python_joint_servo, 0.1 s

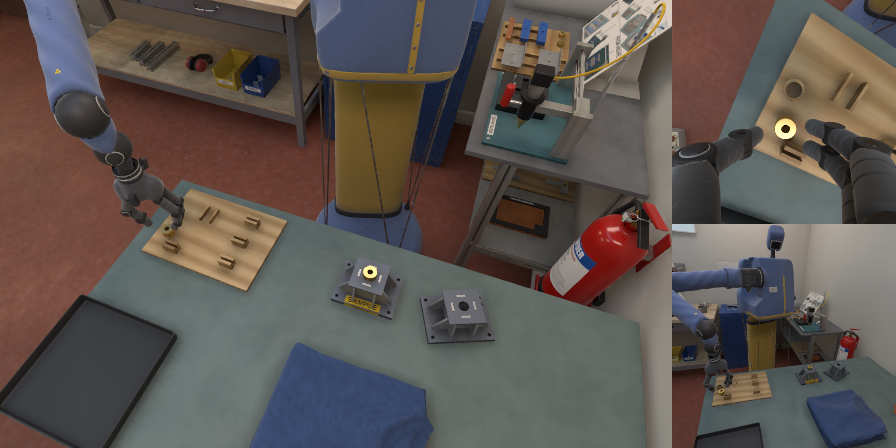R joints 98 86 -120 115 -69 -8 23, 499 -606 78, 0 3 -100, -8 100 3, 51, tips 0 -38 176, 15 36 178, -15 36 178. Torso joints 839. Camera 1109 -109 941, -58 -2 -81, -4 100 0
arm.servo_j([1.702, 1.498, -2.096, 2.009, -1.196, -0.134, 0.396])
arm.gripper.move(0.051)
arm.move_thumb(0.000, -0.038, 0.176)
arm.move_index(0.015, 0.036, 0.178)
arm.move_middle(-0.015, 0.036, 0.178)
torso.move(0.839)

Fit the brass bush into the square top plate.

arm.servo_j([1.681, 1.486, -2.102, 1.995, -1.169, -0.139, 0.391])
arm.gripper.move(0.042)
arm.move_thumb(0.000, -0.033, 0.176)
arm.move_index(0.015, 0.031, 0.178)
arm.move_middle(-0.015, 0.031, 0.178)
